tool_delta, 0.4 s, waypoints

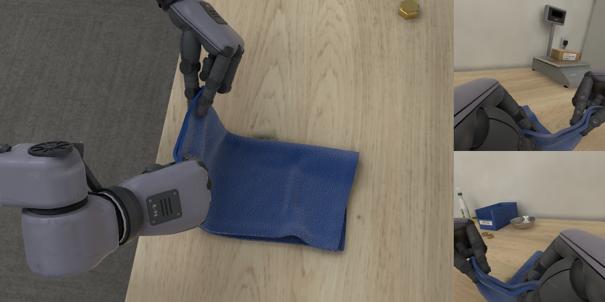R -71 802 500, 6 71 70, 99 -15 6, 0, tips 13 37 126, 21 52 126, 5 45 63, -12 43 56, -28 40 51. L -54 800 593, -18 70 -69, -91 16 39, 0, tips 13 -38 126, 21 -53 127, 5 -45 63, -12 -43 56, -28 -40 51. Base. Camera 918, -2 84 55, 100 2 0

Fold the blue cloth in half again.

R505538483514497514501t503519494i499486494m500500500r500500500l500500500 L505461484486497486500t504480494i499517493m500500501r500500500l500500501
